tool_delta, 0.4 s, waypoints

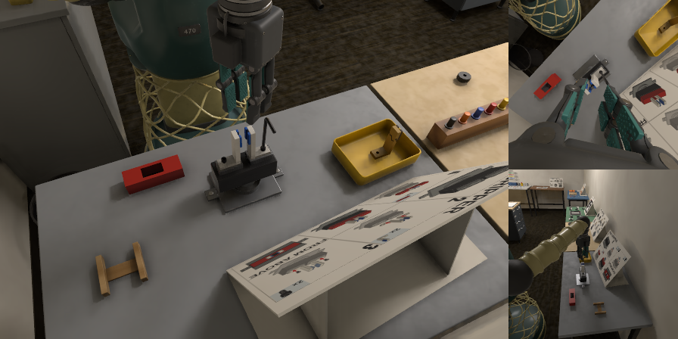R -10 374 396, 0 100 0, 81 0 -58, 32. Camera 601, 0 81 58, 100 0 0

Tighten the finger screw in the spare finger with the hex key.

R508505501500500462500
